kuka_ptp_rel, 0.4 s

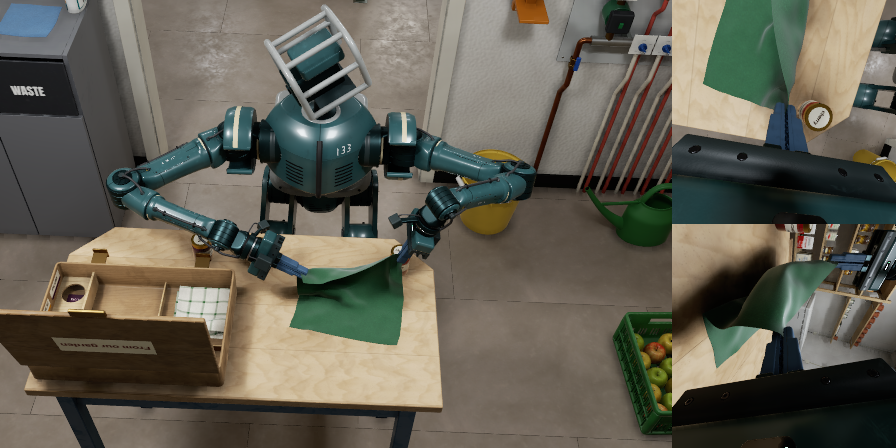R joints 85 59 -86 124 111 -22 -136, 422 -31 109, 25 91 -33, -26 39 89, 2. L joints 103 63 -78 113 117 -93 -35, 388 212 139, 0 -34 -94, -100 0 0, 2. Torso joints 254. Base. Camera 1552 27 1586, -66 1 -75, -2 100 3

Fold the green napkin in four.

R: PTP_REL {A1 1.30, A2 0.87, A3 -2.66, A4 1.93, A5 -0.53, A6 0.87, A7 0.24}
R: GRIP(0.0)
L: PTP_REL {A1 -0.97, A2 2.27, A3 -0.06, A4 3.86, A5 -0.28, A6 1.50, A7 0.99}
L: GRIP(0.0)
